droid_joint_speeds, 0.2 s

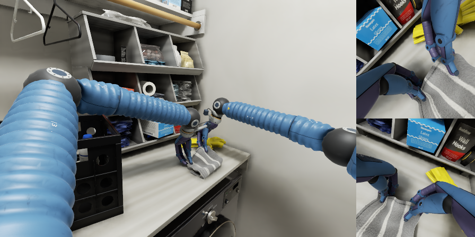R joints 96 13 -89 54 -73 79 -165, 873 42 64, -50 4 -87, 74 53 -41, 6, tips 15 24 145, 23 45 142, 5 45 142, -11 43 137. L joints 115 29 -120 90 90 -68 98, 817 117 24, -16 -27 -95, -78 -56 29, 1, tips 14 -29 144, 25 -43 141, 6 -47 143, -11 -42 138. Torso joints 459. Camera 26 175 432, 97 1 -24, 2 -100 5

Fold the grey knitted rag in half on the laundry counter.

[-0.01, 0.02, 0.02, 0.02, 0.02, 0.00, 0.01, 1.00, 0.000, 0.000, 0.000, 0.000, 0.000, 0.000, 0.000, 0.000, 0.000, 0.000, 0.000, 0.000, 0.03, 0.12, 0.07, 0.12, -0.01, 0.09, 0.05, 1.00, 0.000, 0.000, 0.000, 0.000, 0.000, 0.000, 0.000, 0.000, 0.000, 0.000, 0.000, 0.000, 0.000]
